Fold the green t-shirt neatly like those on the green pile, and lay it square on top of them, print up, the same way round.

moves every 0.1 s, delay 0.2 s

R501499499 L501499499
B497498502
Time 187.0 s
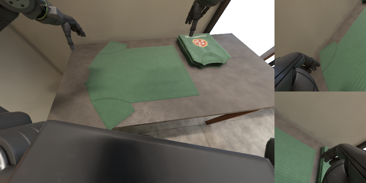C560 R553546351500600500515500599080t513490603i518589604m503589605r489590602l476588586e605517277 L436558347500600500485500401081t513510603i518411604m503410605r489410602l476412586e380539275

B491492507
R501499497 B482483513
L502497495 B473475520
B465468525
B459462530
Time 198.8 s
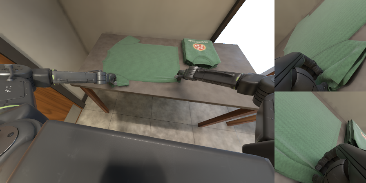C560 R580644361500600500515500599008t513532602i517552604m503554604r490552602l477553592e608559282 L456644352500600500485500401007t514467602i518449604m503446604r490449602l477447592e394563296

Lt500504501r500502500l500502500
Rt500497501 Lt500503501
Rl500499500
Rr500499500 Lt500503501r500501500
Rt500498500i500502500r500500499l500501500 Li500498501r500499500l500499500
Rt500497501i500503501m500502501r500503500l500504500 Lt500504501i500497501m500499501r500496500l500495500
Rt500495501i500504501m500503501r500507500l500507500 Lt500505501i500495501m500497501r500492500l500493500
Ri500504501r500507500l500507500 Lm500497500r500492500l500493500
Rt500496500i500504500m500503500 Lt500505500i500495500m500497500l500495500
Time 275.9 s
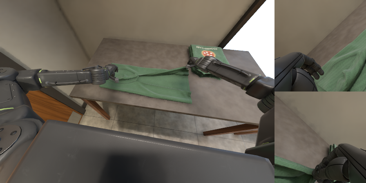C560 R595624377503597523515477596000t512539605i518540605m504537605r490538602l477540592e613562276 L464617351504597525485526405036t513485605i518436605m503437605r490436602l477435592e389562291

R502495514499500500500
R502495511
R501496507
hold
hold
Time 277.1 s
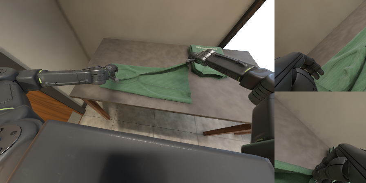C560 R596622385503598521515479597000t512539605i518540605m504537605r490538602l477540592e607560283 L464618351504597525485526405036t513485605i518436605m503437605r490436602l477435592e389562290

hold
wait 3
R498498493
R497497488501500500500
R497497483502500500500
R497498481502500500500
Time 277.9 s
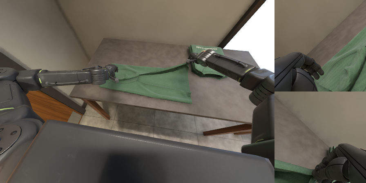C560 R596622384503598521515479597000t512539605i518540605m504537605r490538602l477540592e608560282 L464618351505597525485526405036t513485605i518436605m503437605r490436602l477435592e390562290

R497500479502500500500
R496502478502500500500
R496504477503500500500
R496505477503500500500
R496508477503500500500
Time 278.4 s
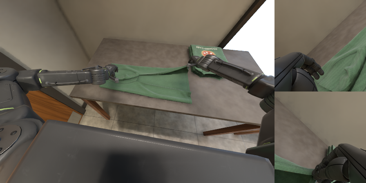C560 R595622375504597524515475596000t512539605i518540605m504537605r490538602l477540592e614561275 L464618351505597525485526405036t513485605i518436605m503437605r490436602l477435592e389562291

R496510477503500500500
R496513479503500500500
R497515481503500499500e504508489
R497516484503500499500
R498516486
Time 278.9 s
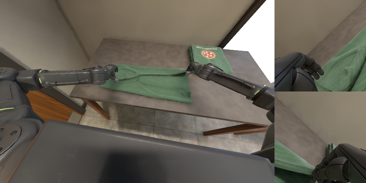C560 R593626366504596529515471594000t512539605i518540605m504537605r490538602l477540592e618565267 L464618351505597525485526405036t513485605i518436605m503437605r490436602l477435592e389562291

R498516488502500500500
R498515489502500500500
R497514491502500500500
R498512494502500500500
R498508496
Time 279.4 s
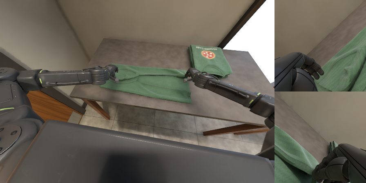C560 R592634361505594532515467593000t512539605i518540605m504537605r490538602l477540592e619569264 L464618351504597525485526405036t513485605i518436605m503437605r490436602l477435592e390562291

hold
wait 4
R500499500
hold
R500498500
hold
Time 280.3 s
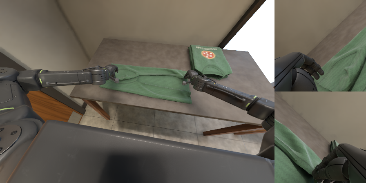C560 R592637360505594534515466593000t512539605i518540605m504537605r490538602l477540592e619572263 L464618351504597525485526405036t513485605i518436605m503437605r490436602l477435592e390562291

hold
hold
R500500496
R500501493
R500501490
R501501488499500500500
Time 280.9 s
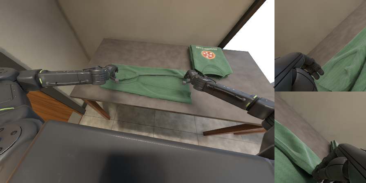C560 R592636360505594534515466593000t512539605i518540605m504537605r490538602l477540592e619572263 L464618351504597525485526405036t513485605i518436605m503437605r490436602l477435592e390562291

R501501486
R501501486498500500500
R500501486
R500501487
R499501488499500500500
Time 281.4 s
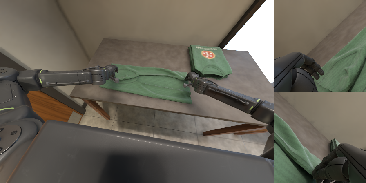C560 R592637355505594533515467593000t512539605i518540605m504537605r490538602l477540592e621571259 L464618351504597525485526405036t513485605i518436605m503437605r490436602l477435592e390562291

R499501489
R500500493499500501500
hold
R500499499
hold
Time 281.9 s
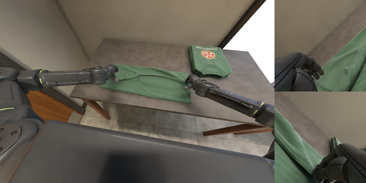C560 R592638350505595531515469594000t512539605i518541605m504537605r490538602l477540592e622571256 L464618351504597525485526405036t513485605i518436605m503437605r490436602l477435592e390562291

hold
Rt501510496i499496498m500500499r499502501l499503501
Rt500495500i501508501m499514502r499510501l497512502
Rt501481501i501523502m499525501r498524501l499525501
Rt500472501i500526501m500527501r499523500l501525499
Rt500472499i499524498m501520499r501515499
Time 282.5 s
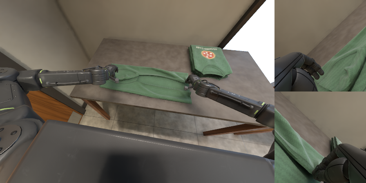C560 R592638350504595531515469594000t512538604i518542606m503543605r489545603l474548594e622571256 L464618351504597525485526405036t513485605i518436605m503437605r490436602l477435592e390562291

Rt500485498i499511497r502509499
Ri499503499m500503500r501506499l501503499
hold
Rt499500500
hold
